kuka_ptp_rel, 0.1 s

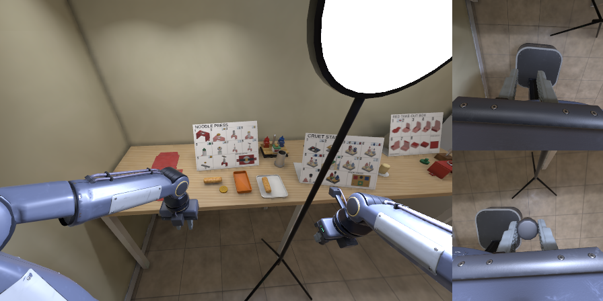R joints 39 -13 20 128 -13 47 -18, 307 -319 207, 20 1 -98, 8 -100 0, 32. L joints -13 15 8 117 -25 58 36, 362 142 191, 1 0 -100, 0 -100 0, 30. Torso joints 594. Base. Camera 59 0 743, 80 -1 -60, -1 -100 0

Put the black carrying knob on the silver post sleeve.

R: GRIP(0.1)
SET_base({forward 0.5, left 26.7, turn_left -0.01})
